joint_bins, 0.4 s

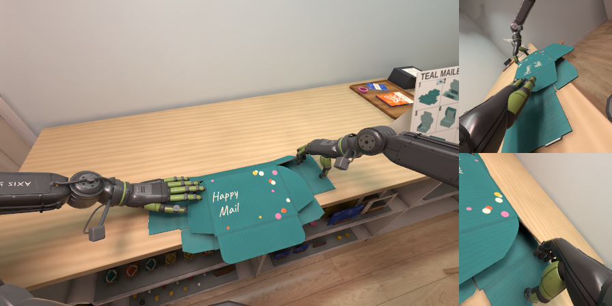R joints 86 42 -105 81 102 -35 -20, 571 -157 867, 2 1 -100, 62 79 2, 67, tips 10 5 124, 21 87 125, 4 88 126, -12 87 122, -27 89 109. L joints -60 101 20 122 -33 11 94, 344 241 845, 14 -21 -97, -47 84 -26, 34, tips 55 -103 75, 27 -144 96, 6 -161 92, -19 -148 94, -41 -125 83. Torso joints 411. Base. Head 12 46. Camera 96 19 1381, 68 14 -72, 20 -98 0

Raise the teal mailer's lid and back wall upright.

128 128 128 129 127 128 129 136 131 129 128 128 128 128 128 128 128 128 128 128 128 128 128 151 128 108 134 126 129 132 46 128 128 128 128 128 128 127 131 132 129 130 130 128 129 129 128 128 128 128 128 128
